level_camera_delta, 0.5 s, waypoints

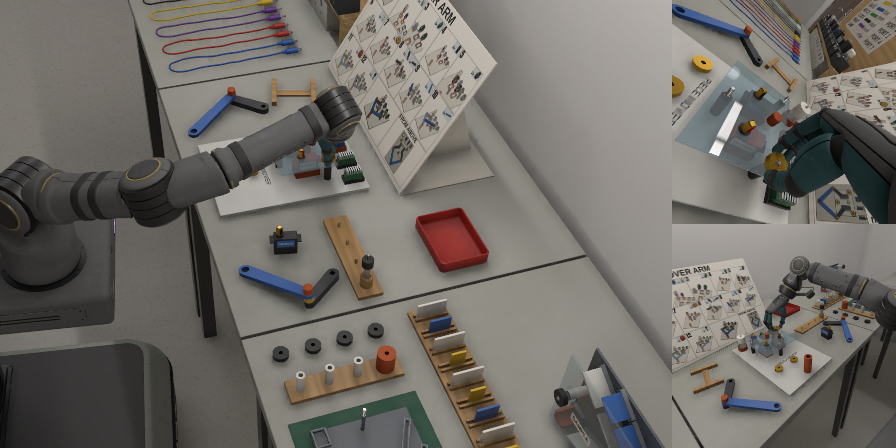R 24 1071 1247, 0 100 1, 1 -1 100, 18, tips 11 23 104, 18 53 106, 3 54 105. Camera 1134, 3 71 71, 100 -4 0

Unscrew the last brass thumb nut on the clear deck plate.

R500500499500501500519t500491500i500512499m500511499
